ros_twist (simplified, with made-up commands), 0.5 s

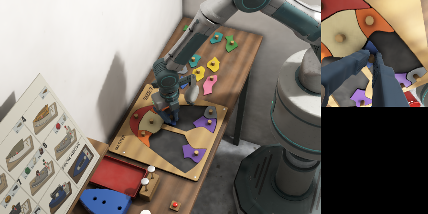R 483 284 33, -5 -7 -100, -69 -72 9, 13. Camera 76 1197 1336, 28 -56 -78, -92 -39 -5

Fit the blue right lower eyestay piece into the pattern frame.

twist: {linear: {x: -0.002, y: 0.001, z: -0.011}, angular: {x: 0.00, y: 0.00, z: 0.00}}
gripper: {position: 0.008}
